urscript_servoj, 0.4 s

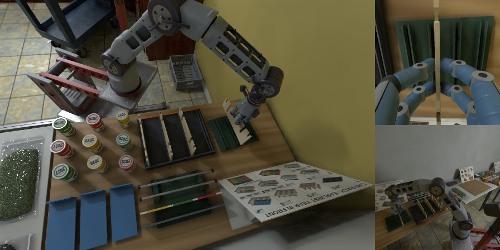R joints 6 35 75 1 71 -45, 953 -65 923, -1 2 -100, 78 62 0, 0, tips 19 -7 145, 18 8 146, -18 8 146, -18 -7 146. Torso joints 261. Base. Camera 791 -529 1561, -6 47 -88, 93 34 12
servoj([0.1080, 0.6096, 1.3148, 0.0147, 1.2308, -0.7824])
rq_move(255)
set_thumb([0.019, -0.007, 0.145])
set_index([0.018, 0.008, 0.146])
set_middle([-0.018, 0.008, 0.146])
set_ring([-0.018, -0.007, 0.146])
set_torso([0.261])
set_base([0.000, 0.000, 0.0000])

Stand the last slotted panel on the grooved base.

servoj([0.2099, 0.4361, 1.6096, 0.0292, 1.1260, -0.8729])
set_thumb([0.019, 0.017, 0.130])
set_index([0.018, -0.028, 0.121])
set_middle([-0.018, -0.028, 0.121])
set_ring([-0.018, 0.028, 0.121])
set_base([0.000, 0.000, -0.0003])
